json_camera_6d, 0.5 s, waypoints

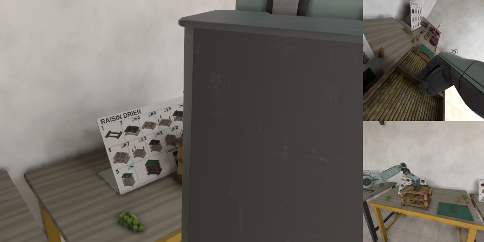R 158 46 1303, 1 91 42, 77 -28 57, 7, tips 19 42 149, 30 68 150, 8 68 150, -13 52 67. Base. Camera 782, 1 -91 -41
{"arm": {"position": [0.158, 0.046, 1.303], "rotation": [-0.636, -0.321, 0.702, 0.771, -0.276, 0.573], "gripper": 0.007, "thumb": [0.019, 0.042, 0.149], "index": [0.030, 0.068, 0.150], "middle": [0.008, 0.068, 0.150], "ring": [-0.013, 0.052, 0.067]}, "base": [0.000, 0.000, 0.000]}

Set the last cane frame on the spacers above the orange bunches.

{"arm": {"position": [0.157, 0.054, 1.306], "rotation": [-0.637, -0.321, 0.701, 0.771, -0.277, 0.573], "gripper": 0.000, "thumb": [0.019, 0.054, 0.145], "index": [0.029, 0.062, 0.148], "middle": [0.007, 0.061, 0.147], "ring": [-0.013, 0.052, 0.067]}, "base": [0.000, 0.000, 0.000]}
